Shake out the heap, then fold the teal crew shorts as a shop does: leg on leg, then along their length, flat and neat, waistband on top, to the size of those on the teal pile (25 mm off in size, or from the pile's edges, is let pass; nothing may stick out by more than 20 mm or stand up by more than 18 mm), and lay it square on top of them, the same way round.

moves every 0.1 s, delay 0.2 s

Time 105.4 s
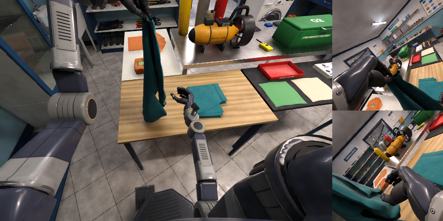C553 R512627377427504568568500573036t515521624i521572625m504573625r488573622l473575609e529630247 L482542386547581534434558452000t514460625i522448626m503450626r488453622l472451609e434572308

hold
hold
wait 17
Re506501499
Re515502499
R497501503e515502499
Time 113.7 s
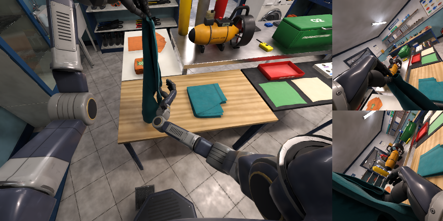C553 R496626392457480588590500544037t515521624i521572625m504573625r488573622l473575609e546624290 L482542386547581534434558452000t514460625i522448626m503450626r488453622l472451609e434572307

R496504504508499504500
R496504504508500504500
R496503504509500504500
R496503505508499504500
R496503505507499504500
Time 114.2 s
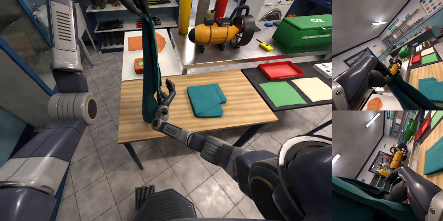C553 R495626393459460582589500545037t515521624i521572625m504573625r488573622l473575609e541620295 L482542386547581534434558452000t514460625i522448626m503450626r488453622l472451609e434572307

R497503504506500503500
R497503503504500502500
R497503503
hold
hold
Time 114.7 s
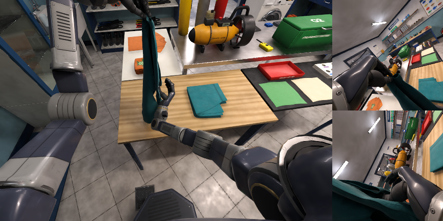C553 R495625394461448576589500546037t515521624i521572625m504573625r488573622l473575609e533617300 L482542386547581534434558452000t514460625i522448626m503450626r488453622l472451609e434572307

hold
hold
hold
hold
hold
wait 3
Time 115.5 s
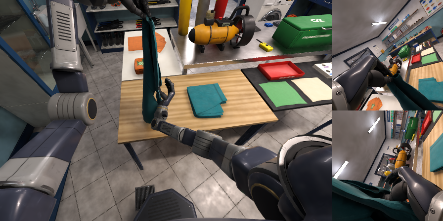C553 R495625394461448576589500546037t515521624i521572625m504573625r488573622l473575609e532616300 L482542386547581534434558452000t514460625i522448626m503450626r488453622l472451609e434572307

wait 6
R498500501499500499500
R498497500498501499500
R498495500497501498500
R498493499496501498500e524508492
R498493499495501497500
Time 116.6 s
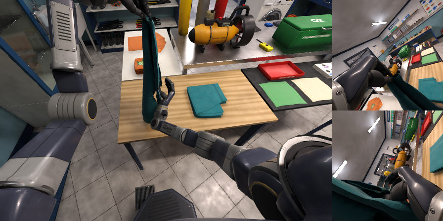C553 R495624393461450578589500545037t515521624i521572625m504573625r488573622l473575609e535617299 L482542386547581534434558452000t514460625i522448626m503450626r488453622l472451609e434572307

R498494499494501496500
R498496499493502496500
R498497499492502496500
R498498500491501496500
R498498500491500496500
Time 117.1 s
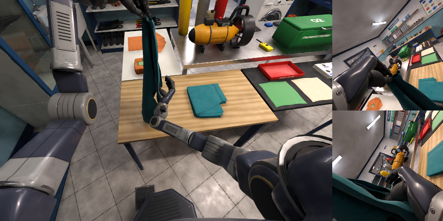C553 R494620392460461583590500543037t515521624i521572625m504573625r488573622l473575609e542620296 L482542386547581534434558452000t514460625i522448626m503450626r488453622l472451609e434572307

R498498500491501495500
R499499500491501495500
R498500500492501496500
R498500501493501496500
R497500501494501497500
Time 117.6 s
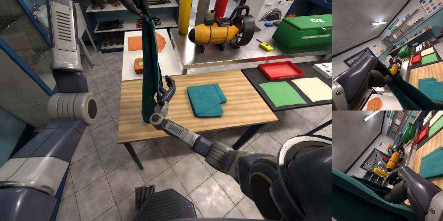C553 R495619392459479589591500542037t515521624i521572625m504573625r488573622l473575609e546623290 L482542386547581534434558452000t514460625i522448626m503450626r488453622l472451609e434572307

R498501501495500498500
hold
hold
hold
hold
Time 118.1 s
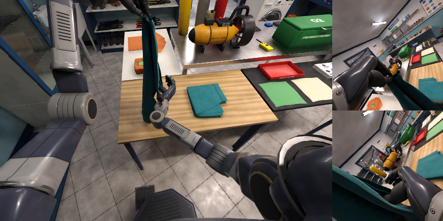C553 R495618391459490591591500541037t515521624i521572625m504573625r488573622l473575609e546624288 L482542386547581534434558452000t514460625i522448626m503450626r488453622l472451609e434572307

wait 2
R497502501499501499500t500502500i500497500m500498500r500497500l500498500
R497502500498501499500t500504499m500499500r500494500l500494500
R497502499498501499500t501514497i500493498m500497499l500494500
R497502499498501499500t500504500i500495500m500496500r500495500l500495500
R496502499498501499500t500501501i500496500r500496500l500495500
